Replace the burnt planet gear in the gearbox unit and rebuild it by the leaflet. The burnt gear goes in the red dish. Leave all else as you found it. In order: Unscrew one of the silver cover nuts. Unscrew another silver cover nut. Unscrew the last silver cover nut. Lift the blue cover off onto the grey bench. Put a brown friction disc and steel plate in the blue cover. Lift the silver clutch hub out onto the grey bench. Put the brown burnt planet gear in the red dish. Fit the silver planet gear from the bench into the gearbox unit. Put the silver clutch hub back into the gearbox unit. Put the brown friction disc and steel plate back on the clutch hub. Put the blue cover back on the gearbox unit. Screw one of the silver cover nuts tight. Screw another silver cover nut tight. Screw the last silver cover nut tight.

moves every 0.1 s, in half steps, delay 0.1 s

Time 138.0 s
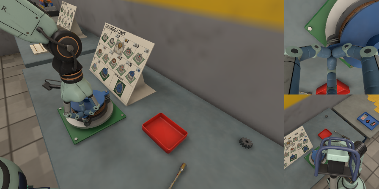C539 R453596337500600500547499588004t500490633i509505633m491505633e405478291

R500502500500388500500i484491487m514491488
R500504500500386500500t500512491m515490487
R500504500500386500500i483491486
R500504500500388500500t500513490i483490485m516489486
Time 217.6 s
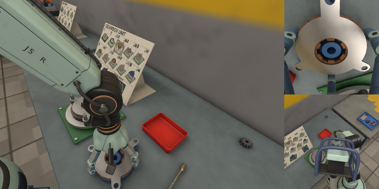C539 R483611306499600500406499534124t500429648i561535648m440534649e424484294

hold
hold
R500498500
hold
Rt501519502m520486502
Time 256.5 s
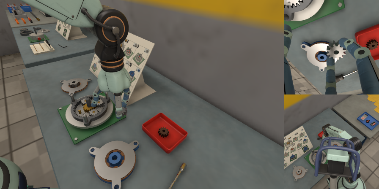C539 R480584335501600500599499485075t500415646i524511654m477510653e414480296

R379494536500436502500
R381498537500436502500
R393504537501440504500
R407514534501444504500
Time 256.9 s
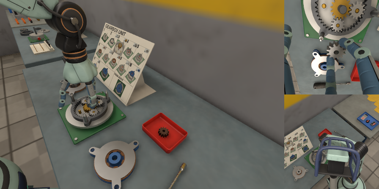C539 R454583343502600499595499532075t500415646i524511654m477510653e402477289

R434528527500458502500
R463538517500474502500
R484550511500486502500
R495556505
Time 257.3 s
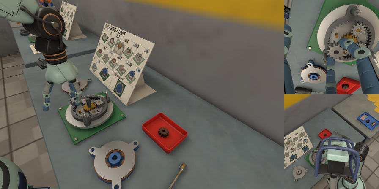C539 R439589348501600499579499561075t500415646i524511654m477510653e402477288

R500546502
R502528502
R502512500
hold
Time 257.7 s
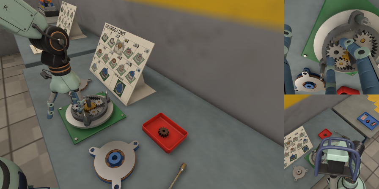C539 R439598349501600500578500563075t500415646i524511654m477510653e406478294

hold
hold
R500500502
R500502502
R500502502500498500500
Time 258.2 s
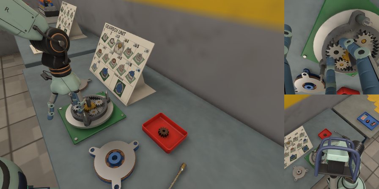C539 R439599349501600500578500563075t500415646i524511654m477510653e406478294

R502502502
R502504502
R500508502
R500510500
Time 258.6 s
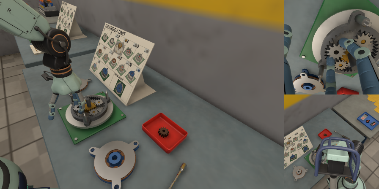C539 R439599350501600500577500563075t500415646i524511654m477510653e407478295

R500510500
R500510500
R500512500
R500512500
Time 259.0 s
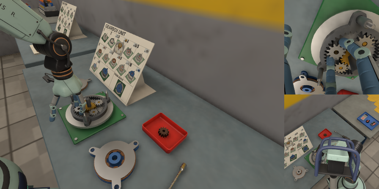C539 R439602350501600500577500563075t500415646i524511654m477510653e408479296

R500510500
R500506500
hold
hold
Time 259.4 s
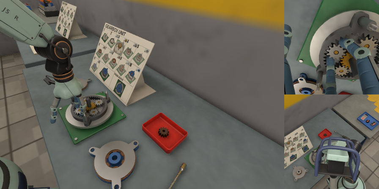C539 R439604350501600500577500563075t500415646i523511654m477510653e409479298

Ri509506498m492506498
Ri508507498m492507498
Ri508507498m492508498
Ri507507498m492508498
Ri502502498m497502498
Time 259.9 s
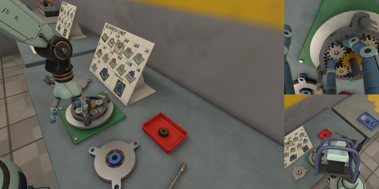C539 R439604350501600500577500563086t500415646i530516652m471516651e409479298

Ri500500497m500500497
Ri499499497
Rm501499498
Ri500500498m500500498
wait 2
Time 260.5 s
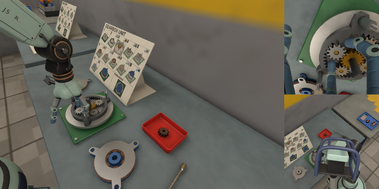C539 R439604350501600500577500563088t500415646i531518647m469517648e409479298

hold
R500474500t500508501i502501500m498501500
R500448498t500515501
R498430498t500516500m498501500
R497428507t500521499
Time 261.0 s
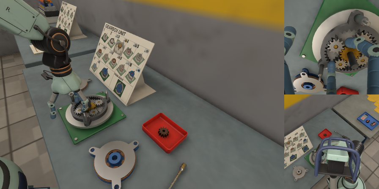C539 R439596350501600500578499563083t500426647i532518647m468518647e406478294

R489444529t500520499
R480462553t500519500
R466476578t500515500
R457486596t500512500
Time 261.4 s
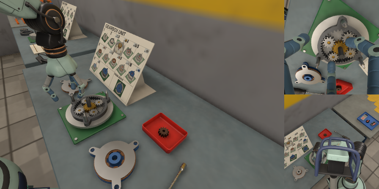C539 R436585358501600500577499563068t500449647i533519647m467519647e403477290

R456500598t500504500i499500500m501500500
R455512596t500508499i488493497m512493497
R453520597t500505500i501500500m500501500
R453528595i502501500m498501500
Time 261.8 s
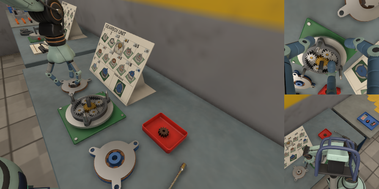C539 R426586379501600499577500563055t500459646i528516646m472516646e407480304

R453538597
R457548596502500502500
R463556584
R472556565
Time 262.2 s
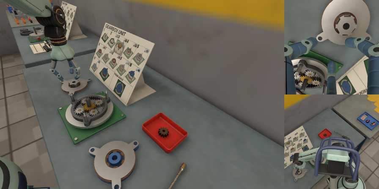C539 R417594400501600499578500563059t500462647i532518646m468519646e408487323

R483548540
R492538520
R498522509
hold
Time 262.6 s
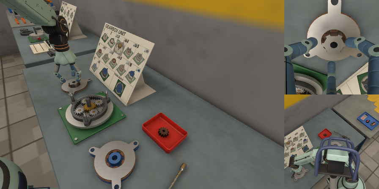C539 R413603407500600499578500563060t500462647i532519646m467519646e408494335

hold
hold
R503516504
R503532507
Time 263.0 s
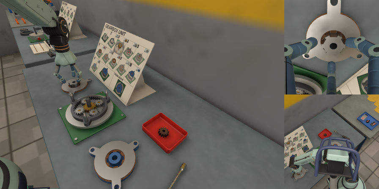C539 R414604408500600500578500563060t500462647i532519646m467519646e408494335

R503532506
R502524502
R500514500
hold
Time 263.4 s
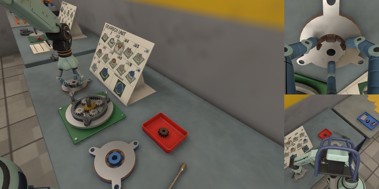C539 R414610409500600500578500563060t500462647i532519646m467519646e409497338

hold
hold
R502500498t500505500i496498500m504498500
hold
Rt500505500
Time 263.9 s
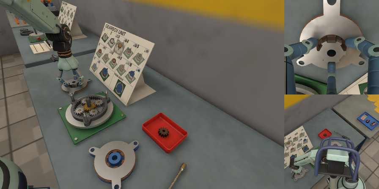C539 R414611408500600500578500563056t500464647i531518646m469518646e409497339

Rt500505500i496498500m504498500
Rt500505500i496498500m504498500
Rt500505500i496498500
Rt500505500i496498500m504498500
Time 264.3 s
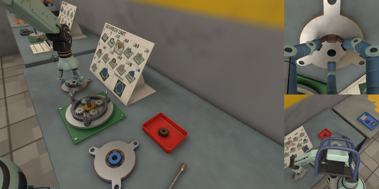C539 R414611408500600500578500563045t500470647i527515646m473516646e409497339

Rt500501500i496498500m504498500
Ri501500500
R500500500t500502500i499499500m500499500
Rt500516494i483490492m516491493
Rt500528487i468481481m530482482
Rt500531483i464479475m535480476
Rt500525488i471483482m528483482
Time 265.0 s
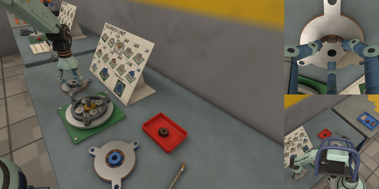C539 R414611408500600500578500563037t500474646i523514646m477513646e409497339

Rm528484483
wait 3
R500490500
R500480500
R502462500t500526487i469481481m530482481
R505442495t500529485i466479477m533480477
R510416488t500532482i463478473m536479473
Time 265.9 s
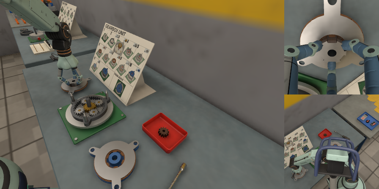C539 R414608408500600500578500563037t500474646i523514646m477513646e409496337

R516402479t500533481i461477470m538478471
R528400464
R537410450500502500500
R549426436
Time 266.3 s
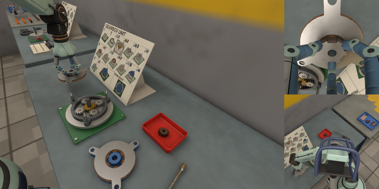C539 R418589404500600500577500563037t500474646i523514646m478514646e408489326

R554446422
R557462416
R557474414
R561488415
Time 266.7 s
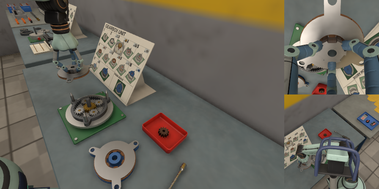C539 R429578388500600501578499563037t500475646i523514646m478514646e409482310

R566502418
R564518420
R555530424
R541532437
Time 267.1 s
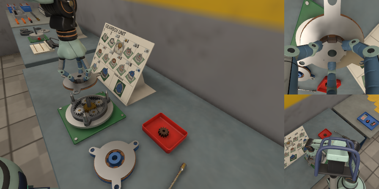C539 R443579369500600501578500563037t500475646i523514646m478514646e408479299

R530530454
R515522475
R506516487
R501504496
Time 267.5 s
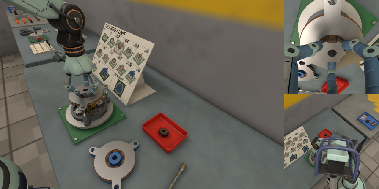C539 R449587359500600500578500563037t500475646i523514646m478514646e408479297

hold
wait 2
R500494498
R499496496500502500500
R499500496
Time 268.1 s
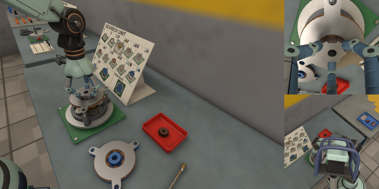C539 R450588358500600500578500563037t500475646i523514646m478514646e409479297

R498502500
R500504500
R500504500
R500506500
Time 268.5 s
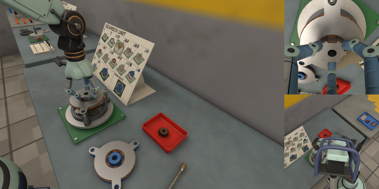C539 R449590358500600500579500562037t500475646i523514646m477514646e409479298

R500506500
R500504500
R500504500
R500504500
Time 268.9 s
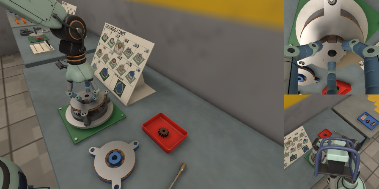C539 R450592358500600500579500562037t500475646i523514646m477513646e410480299

R500506500
R500506500
R500504500
R502504500
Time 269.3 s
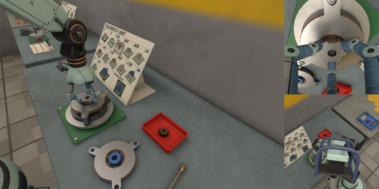C539 R450595358500600500579500562037t500475646i523514646m477513646e411480300

R502504500
R502504500
R502504498
R502506498
